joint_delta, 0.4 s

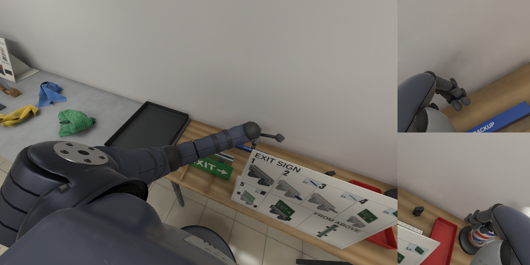R joints 2 94 8 123 77 -66 38, 460 -384 368, 0 0 -100, 100 0 0, 96, tips 15 -12 123, 21 106 124, 4 106 125, -13 107 122, -28 104 102. L joints 33 10 -43 79 6 -68 56, 621 51 75, 3 -17 -98, -98 -18 0, 46, tips 15 -15 125, 23 -76 125, 7 -77 125, -10 -40 66, -21 -39 60. Torso joints 762. Base. Head 34 52. Camera 113 41 706, 51 34 -79, 56 -83 0

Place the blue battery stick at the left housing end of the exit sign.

L499498499494497506501496t500496500i500502499m500502500r500499500l500500499 B500500500
